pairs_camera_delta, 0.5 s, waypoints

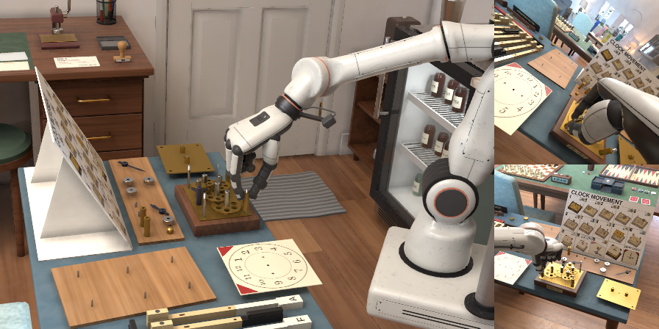R -1 59 1722, -13 90 42, -92 5 -39, 0, tips 22 51 176, 23 80 178, 9 64 89, -15 61 79, -31 60 72. Base. Camera 913, 7 -89 -45

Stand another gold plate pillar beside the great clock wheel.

position x=-1 y=+6 z=+3 rotation rx=+0.0 ry=+0.0 rz=+0.2 thumb thumb_x=+1 thumb_y=+8 thumb_z=-2 index index_x=+1 index_y=-7 index_z=-2 middle middle_x=+0 middle_y=+0 middle_z=+0 ring ring_x=+0 ring_y=+0 ring_z=+0 little little_x=+1 little_y=+0 little_z=+0 | base forward=+0 left=+0 turn_left=+0.0
